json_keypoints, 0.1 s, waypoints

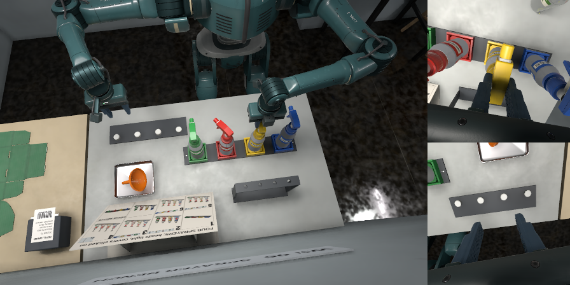R 331 -443 277, 0 0 -100, 8 -100 0, 50. L 413 31 223, 0 0 -100, 1 100 0, 21. Base. Camera 749 -167 1021, -34 3 -94, 13 99 -1
{"right": {"points": [330.9, -443.6, 396.6, 327.9, -408.6, 276.7, 333.7, -478.1, 276.6]}, "left": {"points": [412.7, 30.8, 342.8, 413.2, 51.6, 222.9, 412.6, 10.9, 222.7]}, "base": [0.0, 0.0, 0.000]}

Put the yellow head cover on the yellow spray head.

{"right": {"points": [330.6, -442.9, 396.4, 327.2, -408.4, 276.3, 332.7, -477.9, 276.4]}, "left": {"points": [412.7, 30.8, 344.8, 413.1, 41.2, 224.8, 412.8, 21.2, 224.8]}}
